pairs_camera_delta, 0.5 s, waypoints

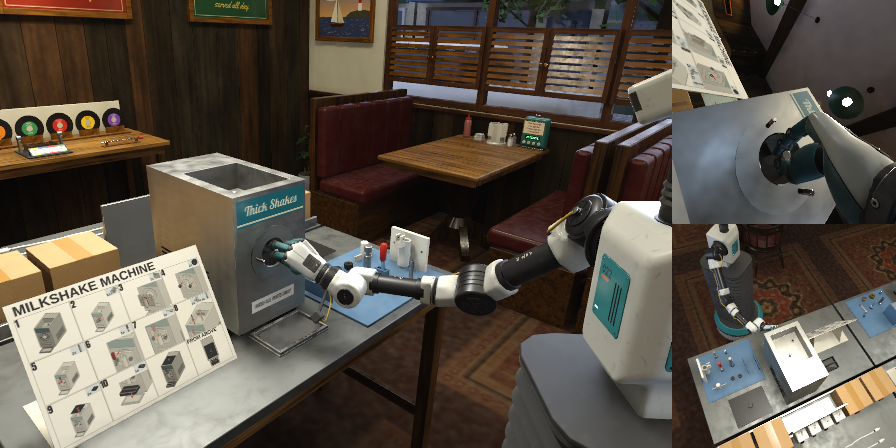R -161 79 1286, -74 -17 65, -42 -64 -64, 5, tips 15 37 124, 23 50 124, 7 62 125, -10 43 56, -22 42 51. Base. Camera 759, 3 -93 -36

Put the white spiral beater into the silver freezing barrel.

position x=+0 y=+0 z=+0 rotation rx=-0.2 ry=+0.1 rz=-0.2 grip=+6 thumb thumb_x=+0 thumb_y=-4 thumb_z=+0 index index_x=+0 index_y=+4 index_z=+0 middle middle_x=+0 middle_y=+4 middle_z=+0 ring ring_x=+0 ring_y=-1 ring_z=+1 little little_x=+0 little_y=+0 little_z=+0 | base forward=+0 left=+0 turn_left=+0.0
